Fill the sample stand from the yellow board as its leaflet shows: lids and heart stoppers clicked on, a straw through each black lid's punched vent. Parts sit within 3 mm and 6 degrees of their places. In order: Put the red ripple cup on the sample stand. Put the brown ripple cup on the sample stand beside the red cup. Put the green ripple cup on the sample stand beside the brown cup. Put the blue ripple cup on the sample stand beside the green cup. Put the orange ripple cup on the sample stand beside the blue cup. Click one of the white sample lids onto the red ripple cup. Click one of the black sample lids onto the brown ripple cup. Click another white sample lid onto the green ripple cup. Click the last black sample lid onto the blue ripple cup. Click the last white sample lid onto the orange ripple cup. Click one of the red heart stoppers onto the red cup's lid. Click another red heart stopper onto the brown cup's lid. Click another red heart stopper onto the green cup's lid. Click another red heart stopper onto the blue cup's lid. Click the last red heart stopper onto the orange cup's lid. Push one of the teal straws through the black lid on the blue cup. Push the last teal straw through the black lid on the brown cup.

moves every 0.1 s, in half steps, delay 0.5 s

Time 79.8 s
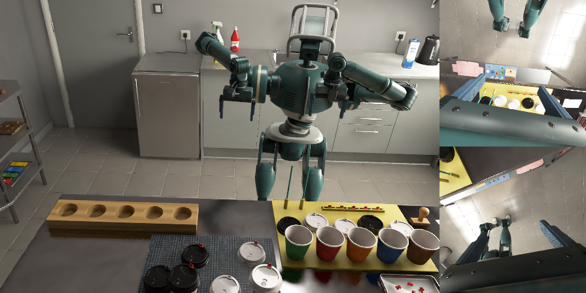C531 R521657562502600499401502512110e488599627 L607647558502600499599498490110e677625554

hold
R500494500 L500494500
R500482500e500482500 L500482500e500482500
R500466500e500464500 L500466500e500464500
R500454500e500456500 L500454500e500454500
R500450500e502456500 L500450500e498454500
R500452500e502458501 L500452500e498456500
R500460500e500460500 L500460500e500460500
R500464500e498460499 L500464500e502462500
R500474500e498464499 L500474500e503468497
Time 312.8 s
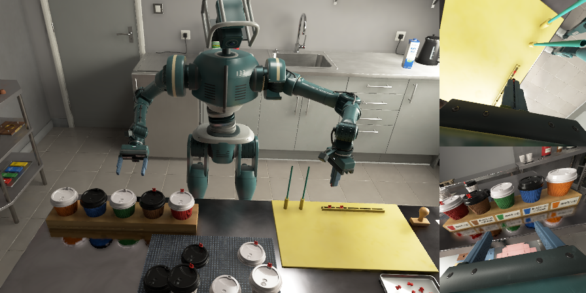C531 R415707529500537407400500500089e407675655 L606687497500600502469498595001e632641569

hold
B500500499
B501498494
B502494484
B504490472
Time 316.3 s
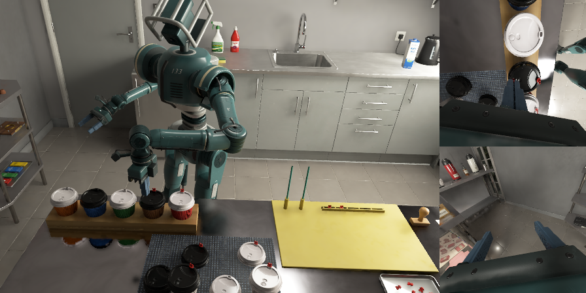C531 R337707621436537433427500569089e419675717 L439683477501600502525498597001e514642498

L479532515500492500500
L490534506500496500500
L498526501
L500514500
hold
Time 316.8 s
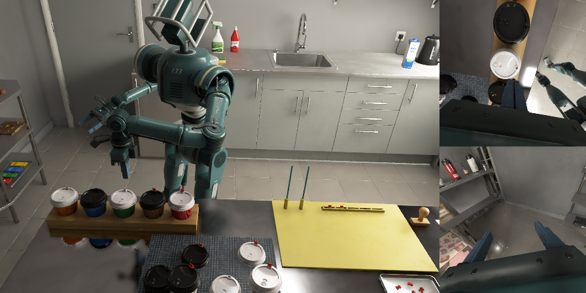C531 R337708621436537433427500569089e419675717 L422678490501600502502498600001e496642497

hold
hold
hold
hold
hold
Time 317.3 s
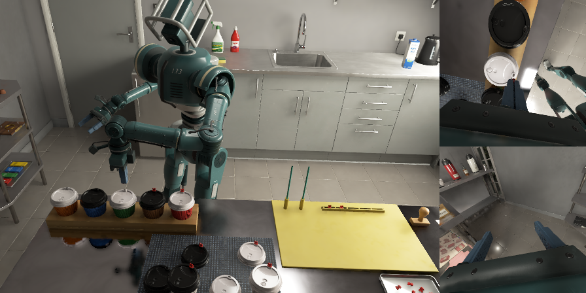C531 R337707621436537433427500569089e419675717 L420685491501600502499498600001e494645498

hold
hold
L502500499
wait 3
L501518502500498500500
L502534503500496500500
L503532501500496500500
L502524499
L500516500
L500510500
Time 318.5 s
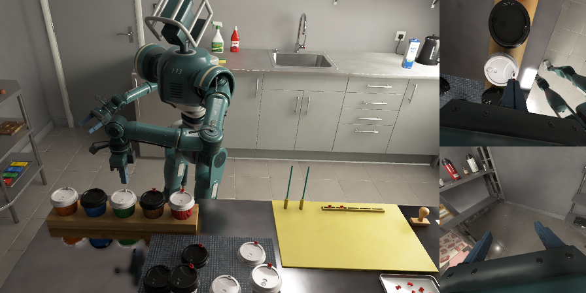C531 R337707621436537433427500569089e419675717 L420685491501600502499498600001e494645498

L498508501
L500508500
L500512500
L500514500
hold
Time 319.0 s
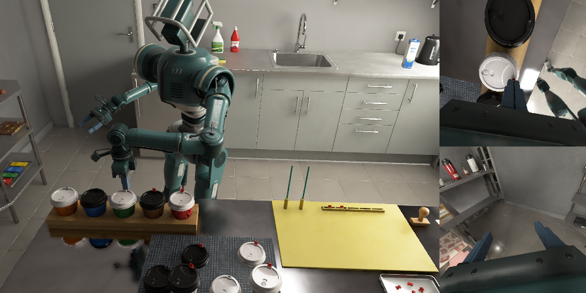C531 R337707621436537433427500569089e419675717 L421692491501600502497498600001e495648498

hold
L502506499
L502500499
L502496499
L500490500
L500488500
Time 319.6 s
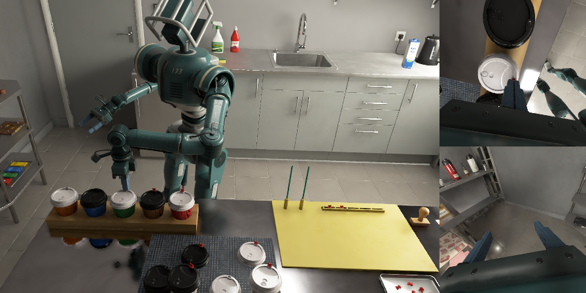C531 R337707621436536433427500569089e419675717 L420693492500600502497498600001e495648498

L498490501
hold
L500498500
hold
hold
hold
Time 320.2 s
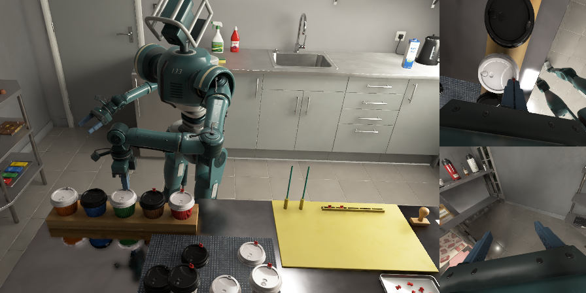C531 R337707621436537433427500569089e419675717 L421691492501600502497498600001e495647498

L497504499500502500500
L497508499
L498510501500502500500
L498510501500502500515
hold
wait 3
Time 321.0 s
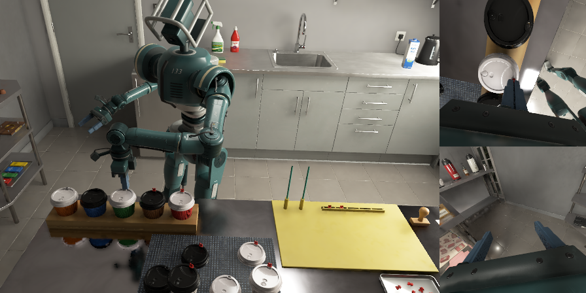C531 R337707621436537433427500569089e419675717 L420692492501600502498498600001e495648498

hold
L504486495500502500506
L511474487500504500500
L525478468500510500500
L539490449500516500500
L551498432500522500500
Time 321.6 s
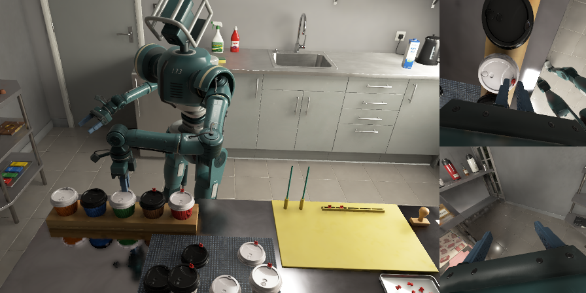C531 R337707621436537433427500569089e419675717 L420693492501600502499498600016e495648498

L557502424500526500500
L559500423500526500500
L557500424500526500500
L551500432500524500500
L542500445500518500500
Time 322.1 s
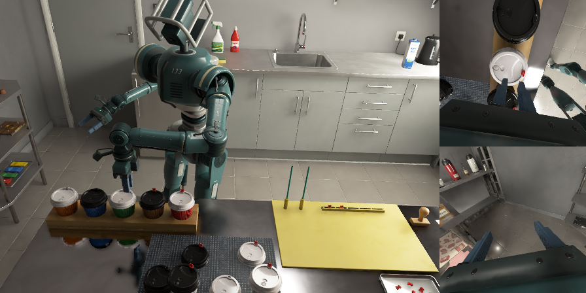C531 R337707621436537433427500569089e419675717 L425689485501600502506498600022e499645498

L529500462498512501500
L517500478497508499500
L508500490499504498500
hold
hold
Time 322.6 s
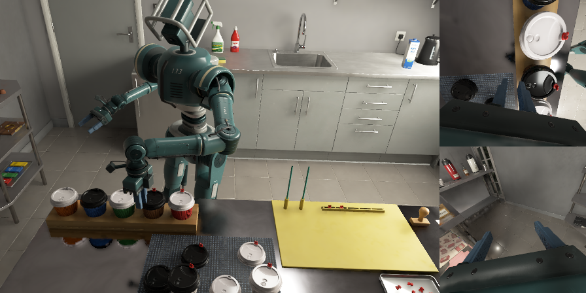C531 R337707621436537433427500569089e419675717 L440689465501600503530497595022e509643498

hold
B500501503
B498504511
B497507522
B495510534
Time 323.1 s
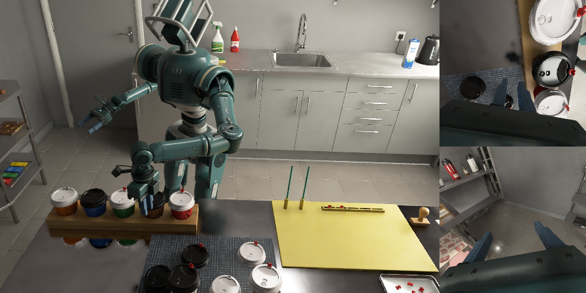C531 R337707621436537433427500569089e419675717 L445689459502600502536498593022e511642498

L502500499 B494513544
B492517553
B491519561
B490521568
B489522573
B488523576
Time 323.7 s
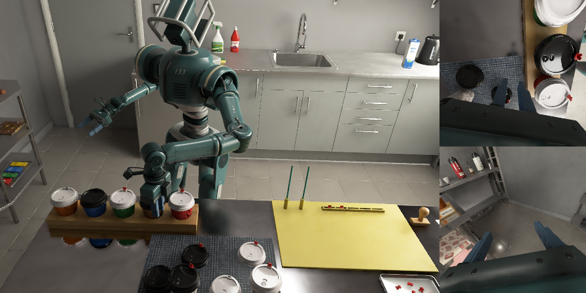C531 R340708611440537429423500564089e415675713 L457689457502600502530498595022e521642499

B488523576
B488523576
B489522574
B489521569
B490519563
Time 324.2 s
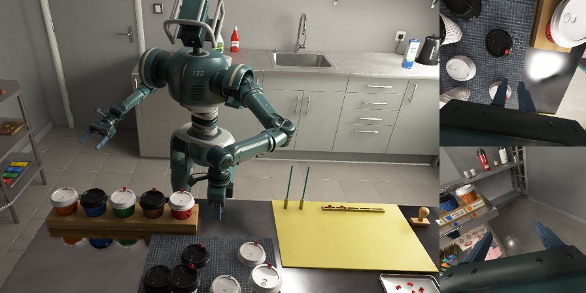C531 R358708578459537416410500544089e407675694 L509689456501600502506498600022e561642512

B492517556
B494514547
B495511536
B496507525
B498504514
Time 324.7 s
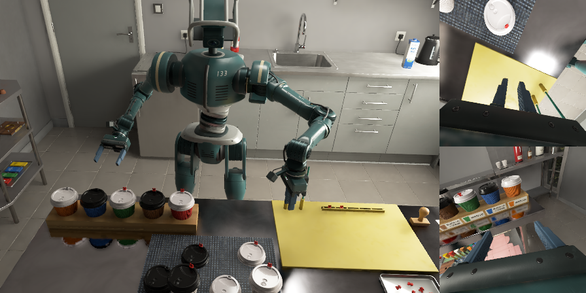C531 R389707545484537408401500517089e403675671 L568689471500600502478498598022e602642539

hold
hold
hold
hold
hold
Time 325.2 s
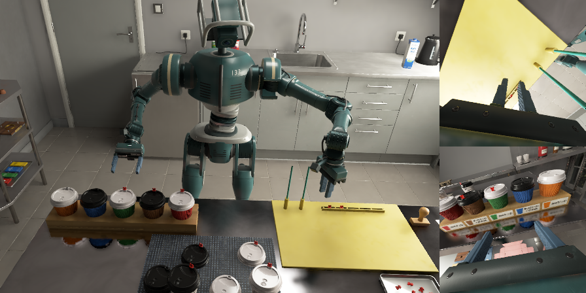C531 R410707531499537407400499501089e403675657 L599689487500600502462498593022e621642560

hold
hold
L516500510500508500500
L534500520500516500500
L553500528500522500500
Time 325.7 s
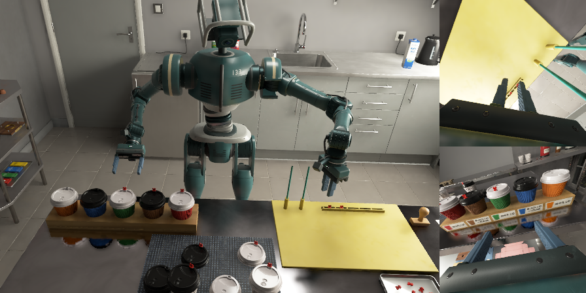C531 R411707530500537407400500500089e403675656 L600689487500600502462498592022e622642561

L566502535500530500500
L569506540500532500500
L567514538500530500500
L555534531502524500500
L540556521502518500500
L522566511500512500500
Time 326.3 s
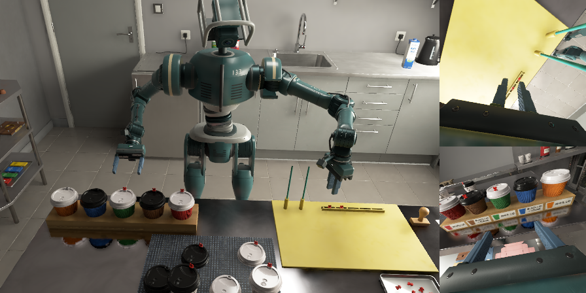C531 R411707530500537407400500500089e403675656 L607689491500600502472498596022e625641566

L511564507
L502548502
L498530500
L500514498
hold
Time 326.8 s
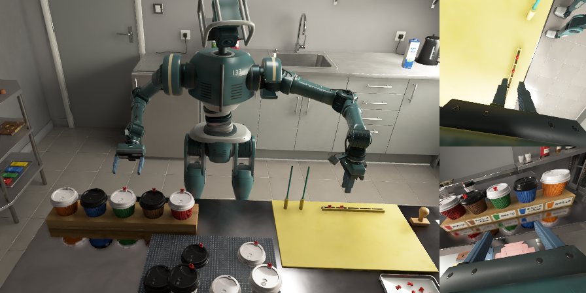C531 R411707530500537407400500500089e403675656 L622696500501600503497497600022e632641576

hold
hold
hold
hold
hold
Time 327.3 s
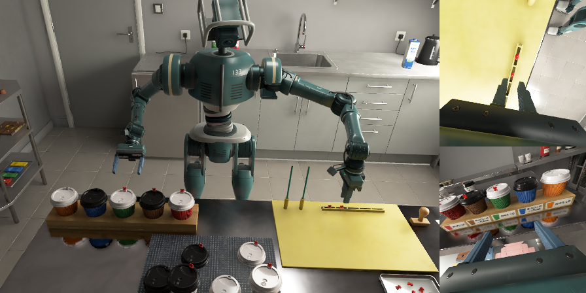C531 R411707530500537407400500500089e403675656 L624708501501600502499498600022e631644577

hold
hold
L498500500
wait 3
L500522498
L500542498
L500542498
L502530500
L502516502
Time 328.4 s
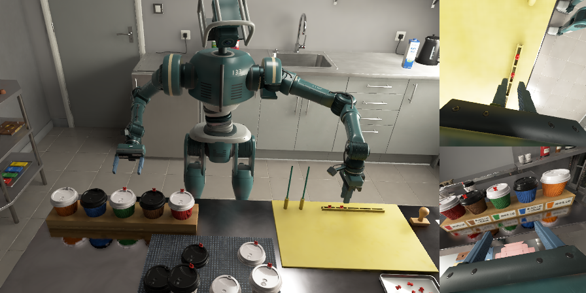C531 R411707530500537407400500500089e403675656 L623708501501600502499498600022e631644577

hold
hold
L500500498500500500478
hold
L498500500
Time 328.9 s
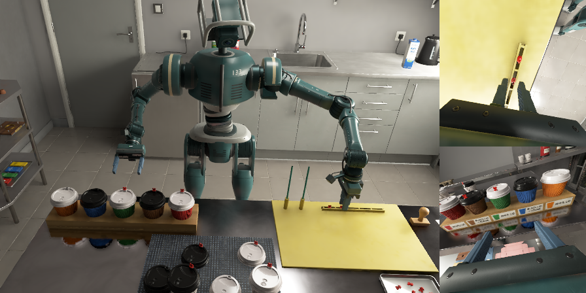C531 R411707530500537407400500500089e403675656 L624716501501600503499497600022e630647575

hold
hold
hold
L500480500
L500458500
L496434499500498500500
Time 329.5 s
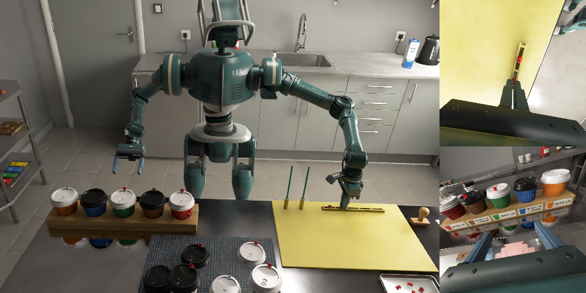C531 R411707530500537407400500500089e403675656 L624716500501600502499498600002e630647575

L488418497500496500500
L473414494500490500500
L457420490500484500500
L440436484502480500500
L424456481502474500500
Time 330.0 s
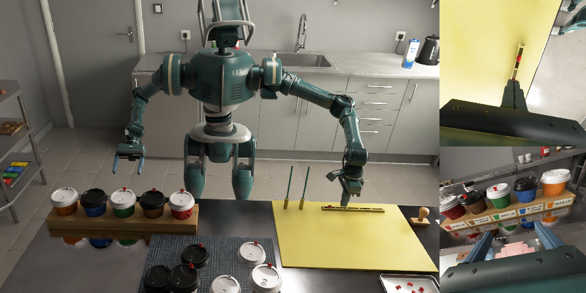C531 R411707530500537407400500500089e403675656 L623712500501600502499498600001e631646576

L416476481500470500500
L418488483500470500500
L427496486500474500500
L441500489500478500500
L459502493500486502500e487500483
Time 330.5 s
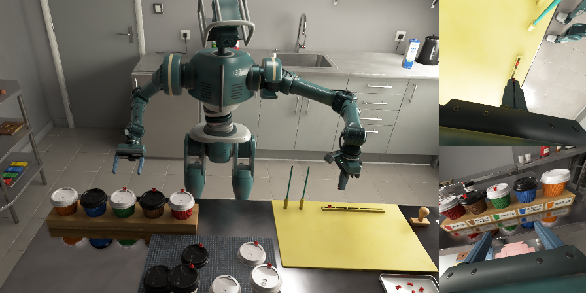C531 R411707530500537407400500500089e403675656 L614691498501600502487498599001e630641573

L475500494500492502500e492494488
L488500497e495498493
hold
hold
hold
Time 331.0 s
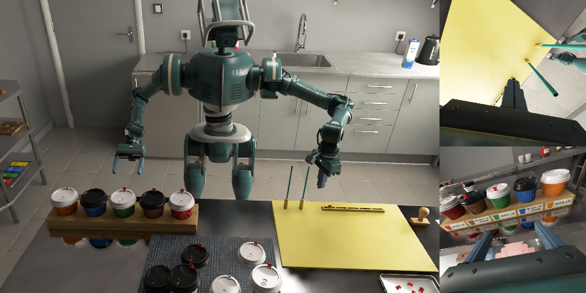C531 R411707530500537407400500500089e403675656 L594687494500600503462498593001e624643564

B500499497
B502496490
B503492479
B505488468
B506484458
B508481449
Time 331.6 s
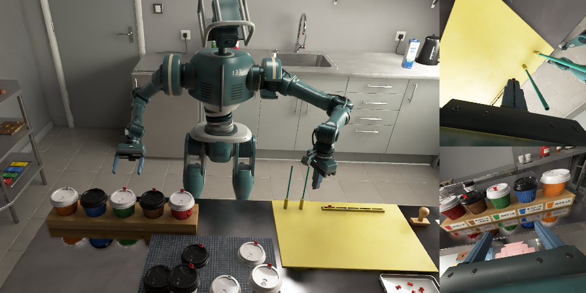C531 R411707530500537407400500500089e403675656 L591687493499600503459497591001e623642562

B508478441
B509475434
B510473429
B510472425
B510471423
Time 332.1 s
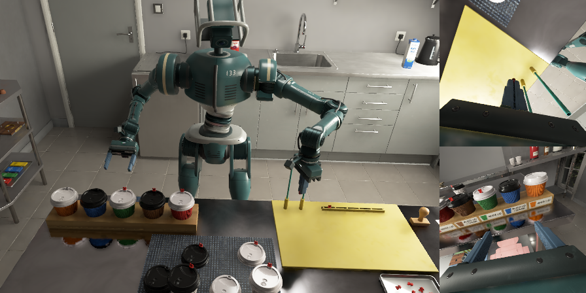C531 R398707538491537407400500509089e402675664 L574687484499600503468497595001e612642550

B510471423
B510471423
B510472425
B510474430
B509476436
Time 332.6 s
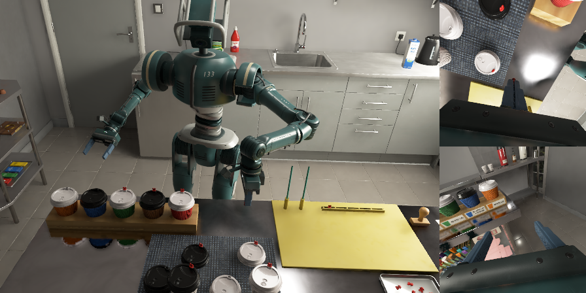C531 R365708564468537413406500534089e401675685 L521687467500600503493497600001e575642521

B508478442
B507481450
B506485459
B504489469
B503493480
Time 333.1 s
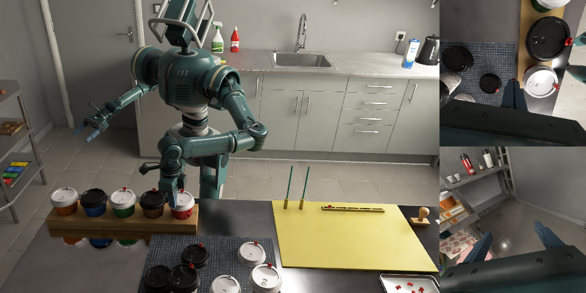C531 R338708602445537425420500559089e407675708 L460687465501600503522497598001e527642501

B501497491
hold
L502500499
hold
hold
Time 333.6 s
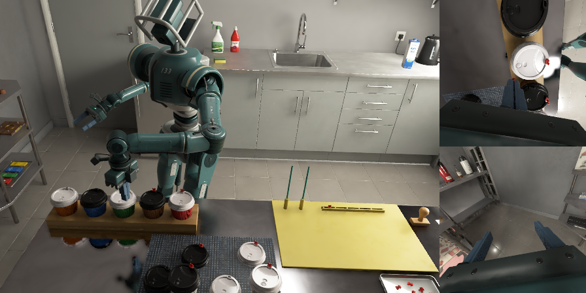C531 R328708629432537436431500573089e414675721 L423687472502600502539497592001e495642496

L484494512500492500500
L466486524500484500500
L448476537500478500500
L433470544500472500500
L427470549500468500500
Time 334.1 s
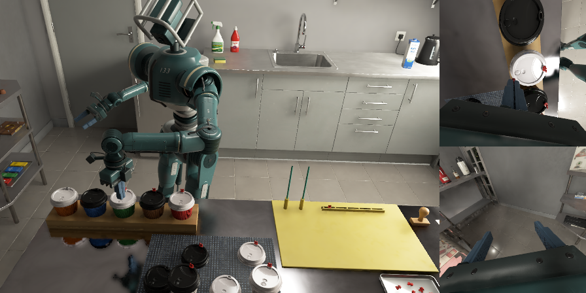C531 R327707632431537437433500574089e415675722 L420687473501600502540497592001e493642496

L429474548500468500500
L439480543500472500500
L453490533500476500500
L467512523500484500500
L482530513498492501500
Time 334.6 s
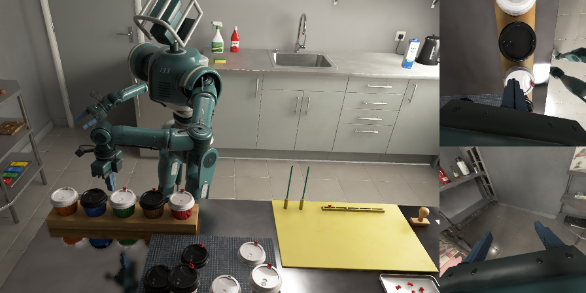C531 R327707632431537438433500574089e415675722 L410682481501600502525497597001e483642496

L493534507
L498524504
L500512500
hold
hold
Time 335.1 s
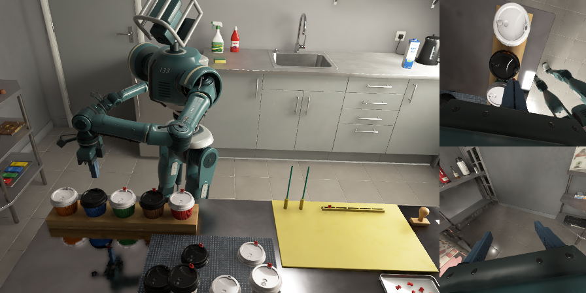C531 R327707632431537438433500574089e415675722 L395679491501600503501497600001e469642498

hold
hold
hold
hold
hold
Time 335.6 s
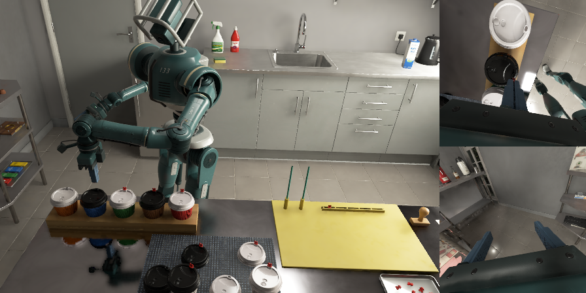C531 R327707632431537437433500574089e415675722 L394685491500600502500498600001e469644498

hold
hold
L502500499
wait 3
L501518502
L503534500
L503534500
L501524502
L500514500
L500508500
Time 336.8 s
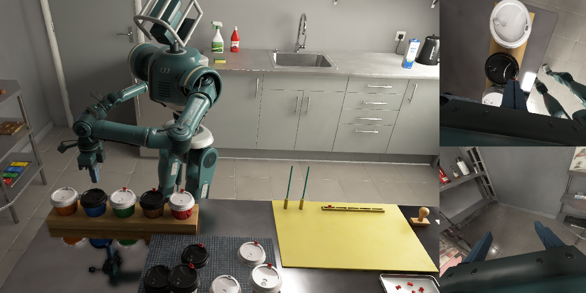C531 R327707632431537437433500574089e415675722 L394685491500600502500498600001e469644498

L500508500
L500510500
L500508500
L500510500
hold
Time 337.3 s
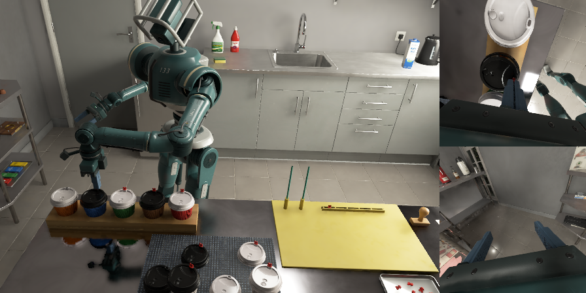C531 R327707632431537437433500574089e415675722 L395692492500600502500498600001e470647499

L500508497502502499500
L500504497
L500500497
L500496497
L500490500
L500488500
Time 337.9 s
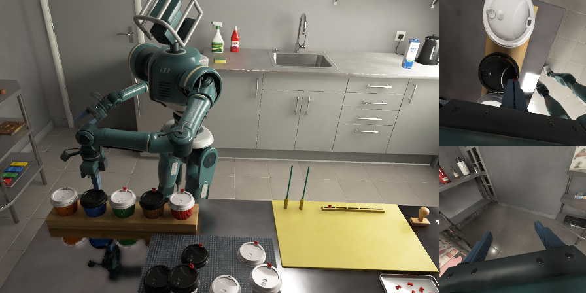C531 R327707632431536437433500574089e415675722 L395693492500600502500498600001e470648499

L500490500
hold
hold
hold
hold
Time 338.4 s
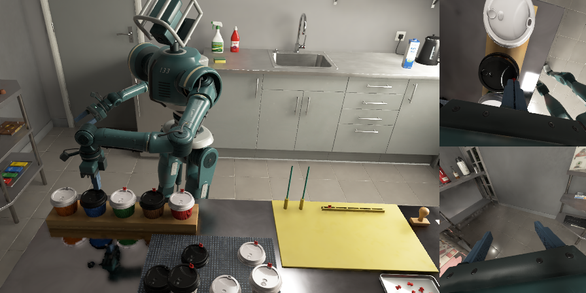C531 R327707632431537438433500574089e415675722 L395692491500600503501497600001e470647499

hold
L497504502500498500500
L495508503
L498510504500498500500
L501508502500498500515
L502506499
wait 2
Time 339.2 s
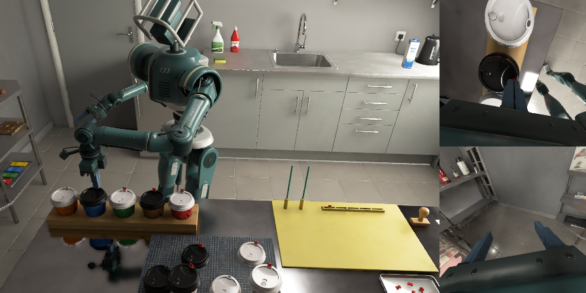C531 R327707632431537437433500574089e415675722 L395691492500600503500497600001e470647499

hold
hold
L505486497500502500506
L515474490500506500500
L535478473500514500500
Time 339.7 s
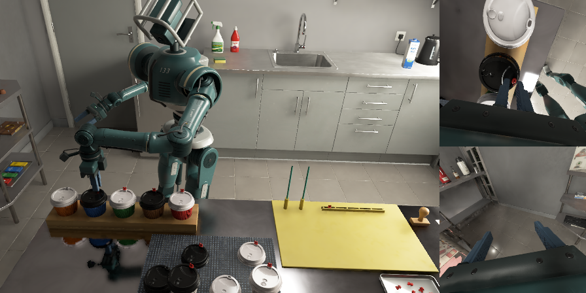C531 R327707632431537437433500574089e415675722 L394693492500600503499497600016e470647499

L554490455500520500500
L567498443500524500500
L576500437500528500500
L579500435500530500500
L580500434500528500500
L580502434500528500500
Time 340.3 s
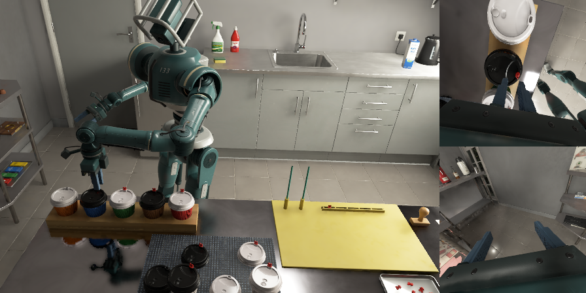C531 R327708632431537437433500574089e415675722 L398689489501600502504498600022e473646498

L579502435500530500500
L579502435500530500500
L577500436500528500500
L569500442499524498500
L557500452499522498500
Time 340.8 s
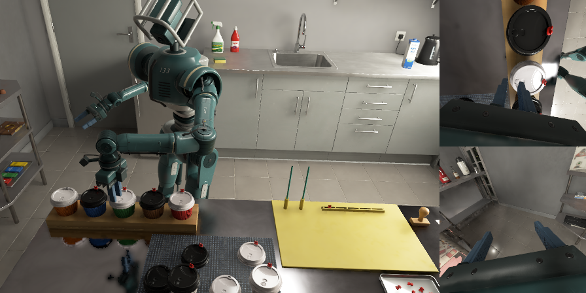C531 R327707632431537437433500574089e415675722 L418689472501600502530498595022e491643496

L540500467500516500500
L525500480500508500500
L510500490
hold
hold
